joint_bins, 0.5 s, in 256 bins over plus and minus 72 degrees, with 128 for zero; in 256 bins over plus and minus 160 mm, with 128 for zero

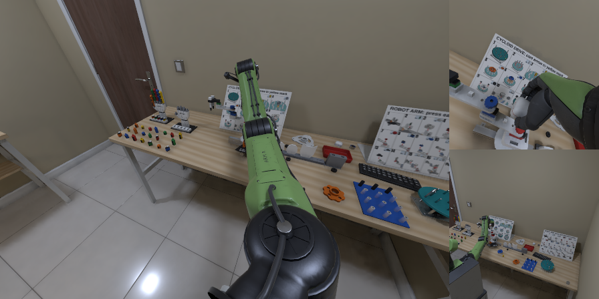R joints 72 60 46 -89 32, 448 -760 246, 8 -4 -100, 11 -99 4, 39, tips 15 18 124, 23 73 125, 6 73 125, -10 43 56. Torso joints 580. Base. Head -55 38. Camera 100 -71 548, 45 -65 -62, -82 -57 0

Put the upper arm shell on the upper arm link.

124 124 124 129 128 66 128 128 128 128 128 128 128 128 128 128 128 128 128 128 128 128 128 128
